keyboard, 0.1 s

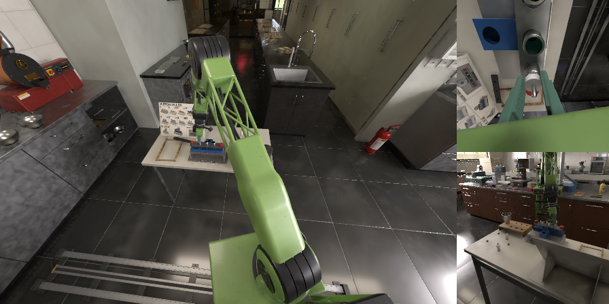R -220 762 845, -16 99 -3, 16 0 -99, 28. Base. Camera 938, 0 72 69, 100 0 0

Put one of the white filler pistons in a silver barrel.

> x12
